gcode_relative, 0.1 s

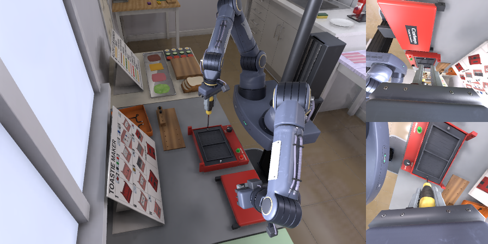R 381 60 1018, -1 1 -100, 88 48 0, 29. L 387 484 1007, 0 -70 -71, 100 0 0, 18. Base. Camera 662 840 1691, -14 -71 -69, -98 20 -1

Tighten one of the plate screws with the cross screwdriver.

T1 G91 G1 X-0.9 Y-0.9 Z0.3 A0.2 B-0.2 C9.7 S0.3
